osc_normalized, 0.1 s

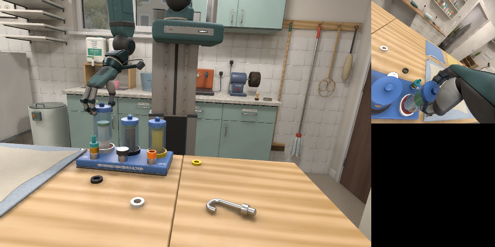R 419 -244 168, 0 0 -100, 81 -59 0, 49, tips 15 15 125, 21 79 125, 4 79 125. Base. Camera 1137 -35 325, -96 9 -26, 8 100 5

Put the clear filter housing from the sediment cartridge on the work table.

[-0.002, 0.002, 0.093, 0.000, 0.000, 0.000, 0.28, 0.000, 0.000, 0.000, 0.000, 0.000, 0.000, 0.000, 0.000, 0.000, 0.000, 0.000, 0.000]
